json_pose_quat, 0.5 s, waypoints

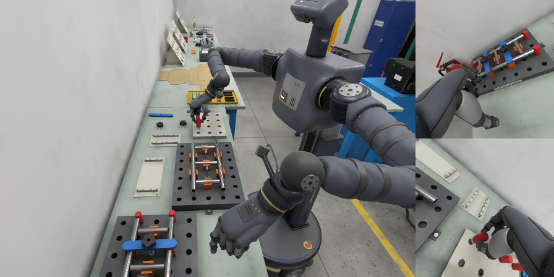R 449 -199 951, 0 0 -100, 97 -25 0, 7, tips 15 30 124, 16 61 126, 6 44 68, -10 40 60, -21 41 54. L 552 466 1033, 0 0 -100, -100 0 0, 54, tips 15 0 124, 15 -94 126, 6 -43 74, -10 -40 66, -22 -39 59. Base. Camera 698 717 1504, -25 -78 -57, -95 30 1
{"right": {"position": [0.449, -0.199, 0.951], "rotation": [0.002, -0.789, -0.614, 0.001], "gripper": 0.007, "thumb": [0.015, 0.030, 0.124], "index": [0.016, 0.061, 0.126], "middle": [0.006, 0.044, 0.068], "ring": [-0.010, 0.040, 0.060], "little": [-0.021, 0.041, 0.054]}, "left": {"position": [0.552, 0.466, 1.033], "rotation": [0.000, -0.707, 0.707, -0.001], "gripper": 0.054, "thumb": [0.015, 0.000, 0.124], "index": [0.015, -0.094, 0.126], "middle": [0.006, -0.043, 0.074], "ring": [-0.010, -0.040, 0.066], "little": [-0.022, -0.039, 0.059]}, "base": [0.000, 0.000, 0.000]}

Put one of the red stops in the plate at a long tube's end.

{"right": {"position": [0.457, -0.107, 1.011], "rotation": [-0.001, -0.789, -0.614, 0.000], "gripper": 0.000, "thumb": [0.016, 0.044, 0.120], "index": [0.017, 0.046, 0.121], "middle": [0.006, 0.044, 0.064], "ring": [-0.010, 0.041, 0.057], "little": [-0.021, 0.042, 0.051]}, "left": {"rotation": [-0.004, -0.702, 0.712, -0.004], "index": [0.015, -0.095, 0.126], "middle": [0.006, -0.044, 0.074], "little": [-0.021, -0.039, 0.059]}}
